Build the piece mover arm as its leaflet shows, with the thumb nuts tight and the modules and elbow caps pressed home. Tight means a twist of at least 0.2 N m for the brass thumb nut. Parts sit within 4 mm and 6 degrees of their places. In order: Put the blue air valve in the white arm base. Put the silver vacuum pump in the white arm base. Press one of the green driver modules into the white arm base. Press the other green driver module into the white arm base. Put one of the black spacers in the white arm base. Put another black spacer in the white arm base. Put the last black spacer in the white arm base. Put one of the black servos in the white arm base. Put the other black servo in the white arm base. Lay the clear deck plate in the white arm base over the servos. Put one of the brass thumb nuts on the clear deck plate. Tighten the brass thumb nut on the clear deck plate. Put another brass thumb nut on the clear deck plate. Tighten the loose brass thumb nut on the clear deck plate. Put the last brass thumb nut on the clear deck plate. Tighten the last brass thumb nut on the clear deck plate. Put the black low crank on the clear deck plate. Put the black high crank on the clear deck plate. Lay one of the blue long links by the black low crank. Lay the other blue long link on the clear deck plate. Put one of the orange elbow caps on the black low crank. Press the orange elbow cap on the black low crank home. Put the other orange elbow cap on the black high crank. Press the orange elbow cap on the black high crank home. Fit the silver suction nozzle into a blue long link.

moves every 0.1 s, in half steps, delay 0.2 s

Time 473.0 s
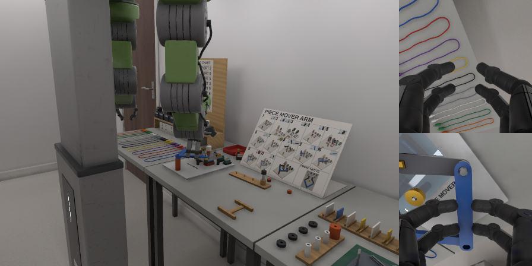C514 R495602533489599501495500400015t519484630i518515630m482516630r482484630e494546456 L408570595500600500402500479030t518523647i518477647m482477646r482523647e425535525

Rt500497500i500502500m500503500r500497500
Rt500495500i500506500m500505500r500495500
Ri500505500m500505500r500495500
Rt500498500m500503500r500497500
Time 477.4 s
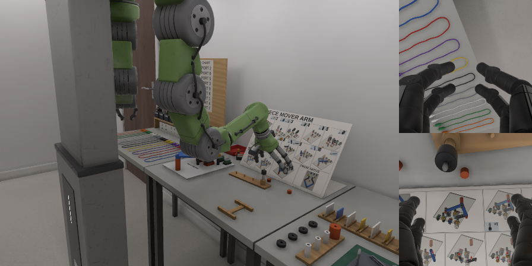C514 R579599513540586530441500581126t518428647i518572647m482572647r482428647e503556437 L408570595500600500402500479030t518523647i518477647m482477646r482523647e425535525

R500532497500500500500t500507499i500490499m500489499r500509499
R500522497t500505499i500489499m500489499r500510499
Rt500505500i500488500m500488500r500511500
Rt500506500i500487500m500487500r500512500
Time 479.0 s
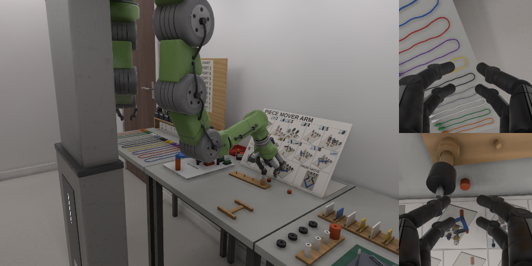C514 R579606513541587529441500581034t518473647i518523646m482523646r482477647e502556437 L408570595500600500402500479030t518523647i518477647m482477646r482523647e425535525

Rt500505500
hold
Rt500502499i500496499m500496499r500503499
Rt500501500i500501500m500501500r500499500
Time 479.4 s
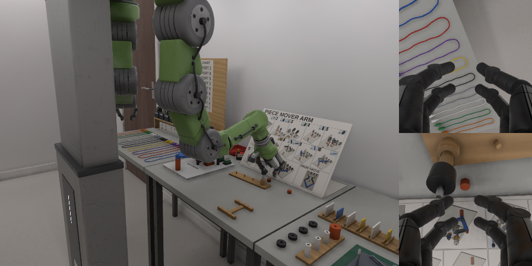C514 R579606513541587529441500581028t518477646i518521646m482521646r482480646e502556437 L408570595500600500402500479030t518523647i518477647m482477646r482523647e425535525

hold
Ri500502501
R500504497m500501501
R498516499
R498528499
R498532499
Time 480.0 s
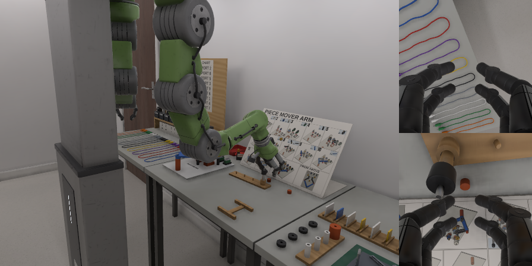C514 R579606513541587529441500581027t518478646i518521646m482521646r482479646e502556437 L408570595500600500402500479030t518523647i518477647m482477646r482523647e425535525

R498526499
R498514499
hold
hold
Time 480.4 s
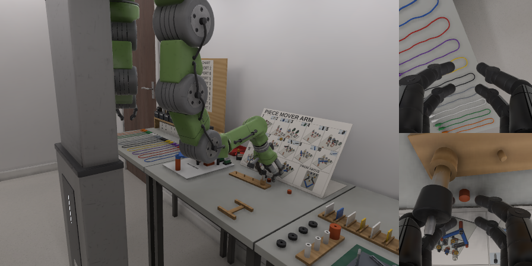C514 R578612513540587529441500581027t518478646i518521647m482521647r482479646e502557437 L408570595500600500402500479030t518523647i518477647m482477646r482523647e425535525

Rt500501500i500499500m500498500r500501500
R500500497t500504500i500495500m500495500r500505500
Rt500504500m500495500
Rt500504500i500495500m500495500r500505500
Rt500504500i500495500m500495500r500505500
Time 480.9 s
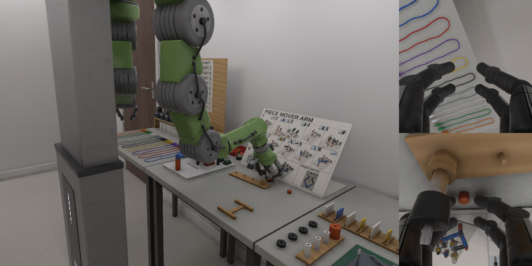C514 R578613513541587529441500581023t518480646i518519647m482519647r482481646e502557437 L408570595500600500402500479030t518523647i518477647m482477646r482523647e425535525

Rt500504500i500495500m500495500r500505500
Rt500504500i500495500m500495500r500505500
Rt500499500i500499500m500494500r500505500
Rt500499500m500494500r500505500
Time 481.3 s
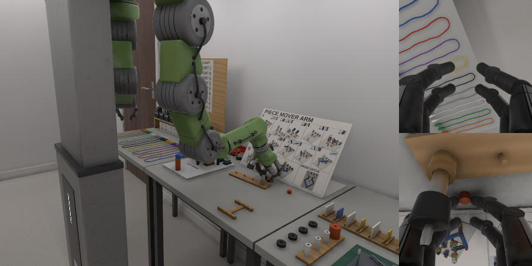C514 R578613513541587529441500581014t518485647i518515647m482513647r482487647e502557437 L408570595500600500402500479030t518523647i518477647m482477646r482523647e425535525

Rm500494500r500505500
Rm500495500r500505500
Rt500502499i500497499m500497499r500502499
Rt500508497i500489496m500490495r500509495
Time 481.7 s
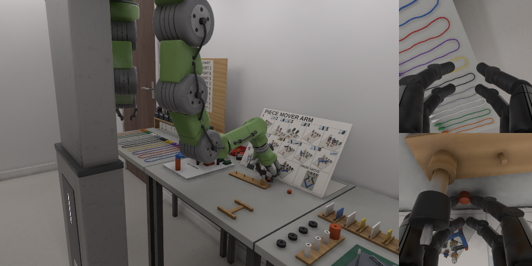C514 R578613513540587529441500581015t518484647i518514647m482507647r482492647e502557437 L408570595500600500402500479030t518523647i518477647m482477646r482523647e425535525

Rt500513495i500482492m500483490r500516491
Rt500513495i500481492m500483490r500517491
Rt500508498i500488496m500489495r500511496
Rt500505498i500491497m500493497r500507497
hold
Rt500506498
R500498497r500508497
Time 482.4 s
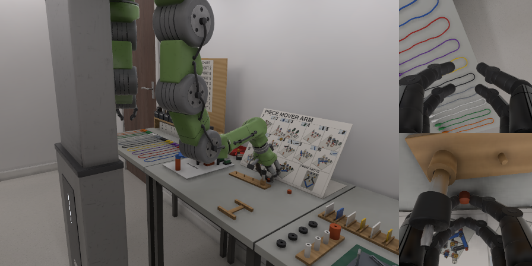C514 R578613513541587529441500581011t518485646i518513646m482505646r482493646e502557437 L408570595500600500402500479030t518523647i518477647m482477646r482523647e425535525

R498484499
R497468500
R483448509500496500500
R463436519500490500500
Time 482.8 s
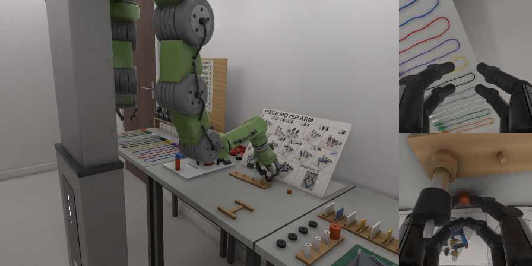C514 R578611513541587529441500581011t518485647i518513646m482505646r482493646e502557437 L408570595500600500402500479030t518523647i518477647m482477646r482523647e425535525

R435442536500480500500t500508497i500489496m500490495r500510495
R411458550500474500500t500509496i500487495m500488494r500512494
R398472558500472500500t500511496i500485494m500486493r500514493
R397474560502470501500t500512495i500483493m500484492r500515493
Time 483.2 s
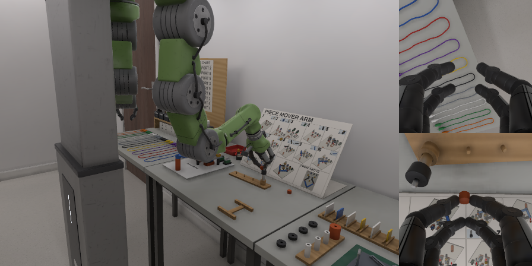C514 R568600519538587533434501575011t518485647i518513646m482505646r482493646e500556436 L408570595500600500402500479030t518523647i518477647m482477646r482523647e425535525

R395476558500470503500t500513495i500481492m500482491r500517492
R395476558502470501500t500513494i500480491m500482490r500518491
R395476558502470501500
R397474560502468501500i500481491
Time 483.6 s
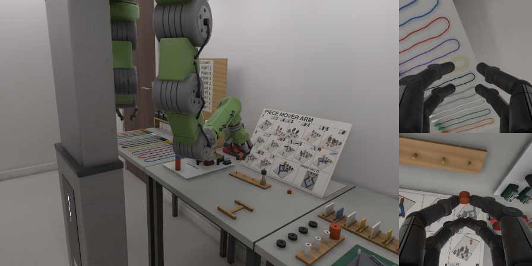C514 R547595532530587540420501560010t518486646i518512646m482504646r482494646e497556437 L408570595500600500402500479030t518523647i518477647m482477646r482523647e425535525

R397474560499468502500
R395474561500470500500
R395476558502470501500
R395474558502470501500
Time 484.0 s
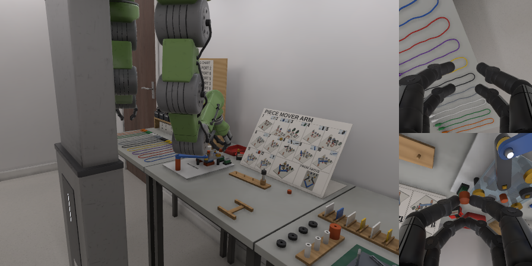C514 R525590544521587545409501541010t518486646i518512646m482504646r482494646e495554442 L408570595500600500402500479030t518523647i518477647m482477646r482523647e425535525

R397474560500470503500
R397474560500470503500
R403480554502472501500
R414490547502474501500
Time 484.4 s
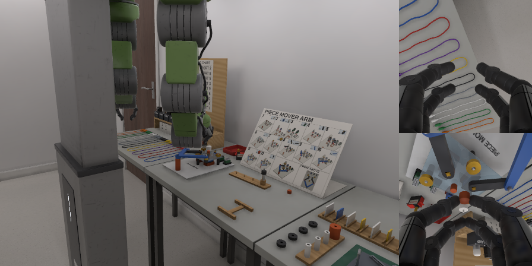C514 R503585557511587548402501522010t518486646i518512646m482504646r482494646e493552451 L408570595500600500402500479030t518523647i518477647m482477646r482523647e425535525

R436510534502480501500
R460530520502488501500
R484540508502494501500
R494540501
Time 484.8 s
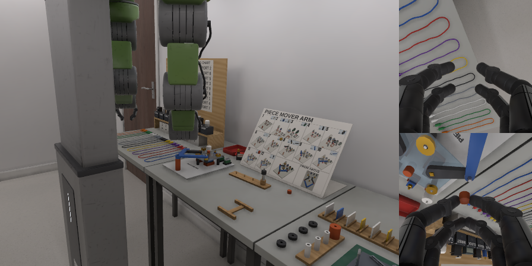C514 R487585566504587550400501506010t518486646i518512646m482504646r482494646e489548460 L408570596500600500402500479030t518523647i518477647m482477646r482523647e425535525

R500526497
R500510497500500500500t500510496i500485494m500487493r500513494
R500500497t500505498i500491497m500493497r500507497
hold
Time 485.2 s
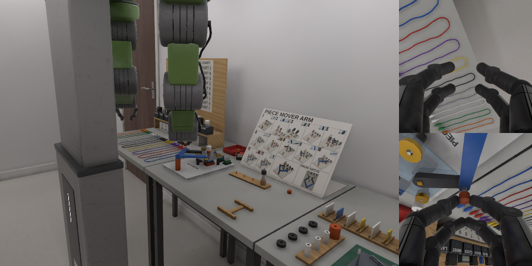C514 R486592567502587550400500504010t518486646i518512646m482504646r482494646e488549460 L408570595500600500402500479030t518523647i518477647m482477646r482523647e425535525

hold
R500500500
R500504503
hold
R500500500
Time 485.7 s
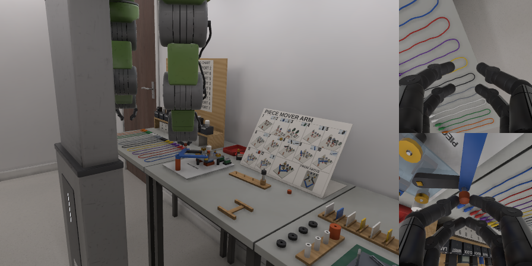C514 R486592567502587550400500504011t518485646i518513647m482505646r482493646e488549460 L408570595500600500402500479030t518523647i518477647m482477646r482523647e425535525

hold
hold
R498502496
R500504497
R500506497
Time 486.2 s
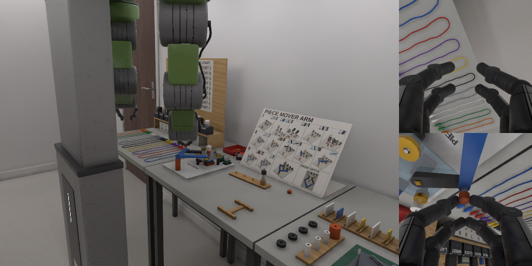C514 R486593568502587550400500504011t518485646i518513647m482505646r482493646e488549460 L408570595500600500402500479030t518523647i518477647m482477646r482523647e425535525

R500506497
R500508497
R498508499
hold
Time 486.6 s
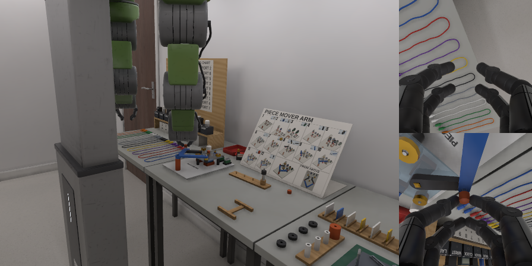C514 R486594568502587550400500504011t518485646i518513647m482505646r482493646e488549460 L408570595500600500402500479030t518523647i518477647m482477646r482523647e425535525

R500500497
hold
hold
Rt500505498i500493497m500494497r500506497
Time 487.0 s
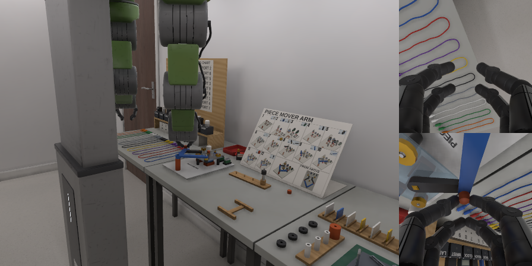C514 R486595568502587550400500504011t518485646i518513647m482505646r482493646e488549460 L408570595500600500402500479030t518523647i518477647m482477646r482523647e425535525

Rt500502499i500498499m500498499r500502499
Rt500499500i500501500m500501500r500499500
Rt500498500i500501500m500501500r500499500
Rt500498500i500502500m500502500r500498500
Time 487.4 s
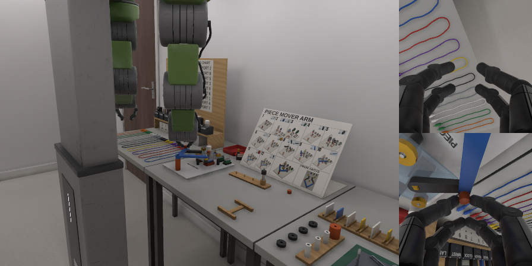C514 R486595568502587550400500504012t518485646i518513647m482506646r482493646e488549460 L408570595500600500402500479030t518523647i518477647m482477646r482523647e425535525

Rt500497500i500502500m500502500r500498500
Rt500495500i500505500m500507500r500493500
Rt500496500m500512500r500490500
Rt500499500
Rt500501500
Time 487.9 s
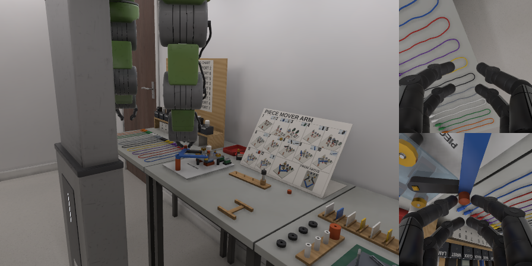C514 R486595568502587550400500504019t518481646i518516647m482509646r482490646e488549460 L408570595500600500402500479030t518523647i518477647m482477646r482523647e425535525

hold
R498492499492500501500
R500488500482500501500
R500486503469500501500
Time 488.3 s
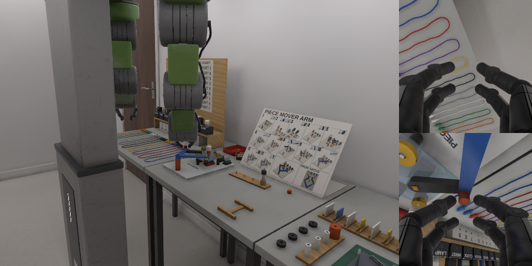C514 R486595568502587550400500504023t518480646i518519647m482519646r482481646e488549460 L408570595500600500402500479030t518523647i518477647m482477646r482523647e425535525

R501492506459500501500
R500492507455500503500
R499494504455500503500
R500494503459500501500
